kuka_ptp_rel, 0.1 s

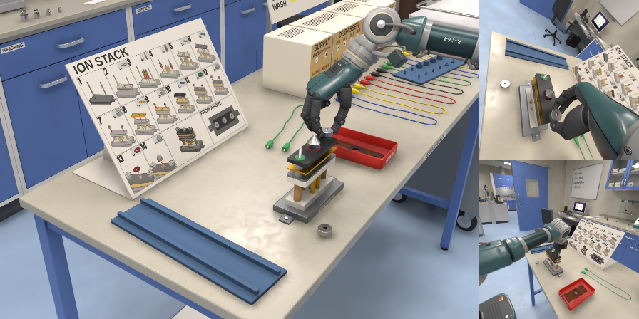R joints 122 96 -116 100 -70 67 140, 439 -426 144, 0 0 -100, 76 65 0, 18, tips 14 28 124, 24 62 126, 6 62 125, -10 43 56, -22 42 51. Torso joints 675. Base. Camera 167 528 636, 38 -78 -50, -90 -44 0

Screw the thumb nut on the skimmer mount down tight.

PTP_REL {A1 -0.91, A2 0.73, A3 1.10, A4 2.12, A5 -4.34, A6 -0.91, A7 7.33}
GRIP(3.6)
